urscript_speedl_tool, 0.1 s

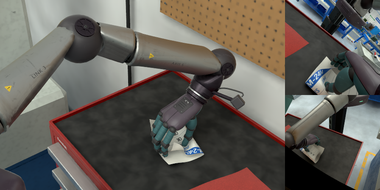R 91 701 709, -8 100 -3, -82 -9 -56, 54, tips 14 13 124, 21 82 125, 4 83 125, -13 79 122, -28 81 110. Camera 720, 1 60 80, 100 -1 0

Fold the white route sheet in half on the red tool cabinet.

speedl(in_tool([-0.010, -0.012, 0.000, 0.01, 0.06, 0.33]), a=5)
rq_move(122)
set_thumb([0.000, 0.016, 0.000])
set_index([0.000, -0.011, 0.000])
set_middle([0.000, 0.000, 0.000])
set_ring([0.000, -0.022, -0.010])
set_little([0.000, -0.014, 0.000])
